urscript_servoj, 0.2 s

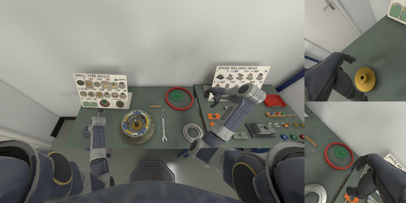R joints 10 24 26 104 16 -98 -40, 470 -343 299, 0 0 -100, 99 17 0, 54, tips 15 12 124, 24 81 126, 6 81 126, -10 40 66, -21 39 60. L joints 38 -2 -18 83 -37 -71 79, 354 414 69, 0 0 -100, 0 -100 0, 96, tips 15 12 123, 24 -104 125, 7 -106 125, -10 -40 66, -21 -39 60. Torso joints 831. Base. Head 0 56. Camera 104 0 831, 56 0 -83, 0 -100 0
servoj([0.1694, 0.4113, 0.4573, 1.8147, 0.2756, -1.7108, -0.7021]) # right
rq_move(111) # right
set_thumb([0.015, 0.012, 0.124]) # right
set_index([0.024, 0.081, 0.126]) # right
set_middle([0.006, 0.081, 0.126]) # right
set_ring([-0.010, 0.040, 0.066]) # right
set_little([-0.021, 0.039, 0.060]) # right
servoj([0.6643, -0.0285, -0.3139, 1.4455, -0.6478, -1.2335, 1.3808]) # left
rq_move(0) # left
set_thumb([0.015, 0.012, 0.123]) # left
set_index([0.024, -0.104, 0.125]) # left
set_middle([0.007, -0.106, 0.125]) # left
set_ring([-0.010, -0.040, 0.066]) # left
set_little([-0.021, -0.039, 0.060]) # left
set_torso([0.831])
set_base([0.000, 0.000, 0.0000])
set_head([0.0017, 0.9721])

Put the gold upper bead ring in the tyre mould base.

rq_move(110) # right
set_thumb([0.015, 0.011, 0.125]) # right
set_index([0.024, 0.081, 0.125]) # right
set_middle([0.006, 0.082, 0.126]) # right
set_ring([-0.010, 0.040, 0.065]) # right
servoj([0.6594, -0.0241, -0.3125, 1.3732, -0.6625, -1.1814, 1.4280]) # left
set_index([0.024, -0.106, 0.125]) # left
set_middle([0.006, -0.106, 0.125]) # left
set_little([-0.021, -0.039, 0.059]) # left
set_base([0.000, 0.000, 0.0004])
